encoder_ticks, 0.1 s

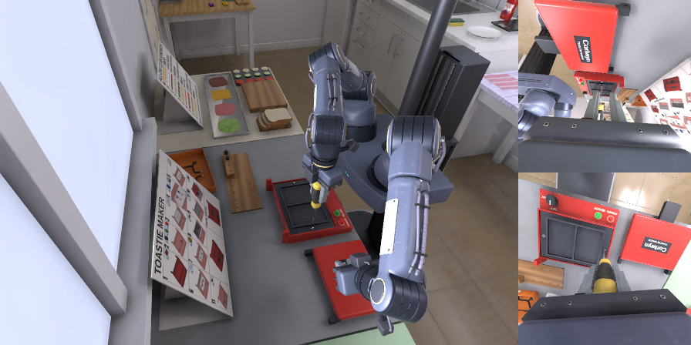R joints -46 69 28 50 -35 86 -128, 379 265 1019, -2 -1 -100, -32 95 0, 29. L joints 28 39 -41 63 36 108 27, 387 484 1007, 0 -70 -71, 100 0 0, 18. Torso joints 524. Base. Camera 662 840 1691, -14 -71 -69, -98 20 -1
1522,2830,2365,2615,1655,3027,592,29,2364,2495,1578,2769,2455,3272,2357,18,524,0,0,2048

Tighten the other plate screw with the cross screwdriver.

1522,2831,2364,2614,1655,3028,594,0,2364,2495,1578,2769,2455,3272,2357,18,524,0,0,2048
